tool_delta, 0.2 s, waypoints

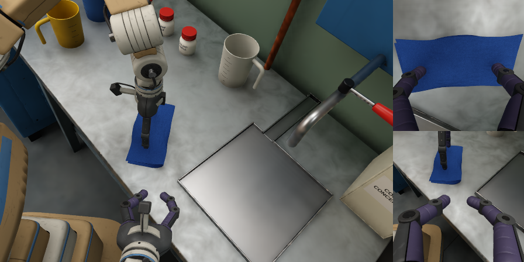R -20 598 215, 6 54 84, 100 0 -8, 24, tips 0 -20 146, 0 20 147. L -45 658 429, 0 100 0, 9 0 100, 99, tips 0 58 146, 0 -57 147. Camera 1490, 10 84 53, 99 -12 0

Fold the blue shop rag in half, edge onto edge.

R500500500500500500501t500499500i500500500 L501500504500499501488t500494500i500504500
